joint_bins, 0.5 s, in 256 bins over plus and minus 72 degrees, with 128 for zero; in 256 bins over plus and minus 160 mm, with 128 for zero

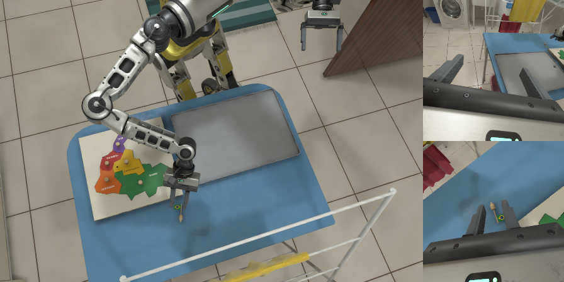R joints 76 78 -92 108 -145 76 96, 469 -502 90, 43 -57 -70, -79 -61 0, 32. L joints 11 36 18 137 -105 79 -12, 414 207 257, 68 -64 -36, -70 -71 -5, 110. Torso joints 355. Base. Camera 652 -581 1219, -23 26 -94, 67 74 4

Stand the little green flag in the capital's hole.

120 128 124 122 117 108 126 74 128 128 128 128 128 128 128 255 128 128 128 128
